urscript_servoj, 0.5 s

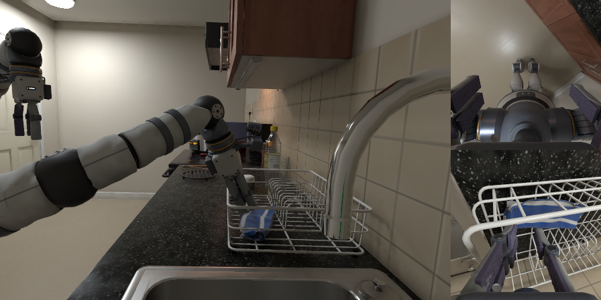R joints 141 35 80 32 -88 -86 -136, 617 -436 1027, 46 -11 -88, 69 67 27, 26. L joints 170 5 91 66 -37 -115 74, 281 -1 1156, 0 0 -100, 0 -100 0, 120. Torso joints 378. Camera 156 -798 1221, 72 68 -13, 69 -73 3
servoj([2.4612, 0.6157, 1.3898, 0.5595, -1.5275, -1.4924, -2.3714]) # right
rq_move(199) # right
servoj([2.9594, 0.0956, 1.5943, 1.1531, -0.6386, -2.0084, 1.2940]) # left
rq_move(0) # left
set_torso([0.378])

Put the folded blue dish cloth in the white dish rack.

servoj([2.6754, 0.7044, 1.4383, 0.7878, -1.5678, -1.7233, -2.2532]) # right
servoj([2.9608, 0.0948, 1.5947, 1.1512, -0.6391, -2.0094, 1.2935]) # left
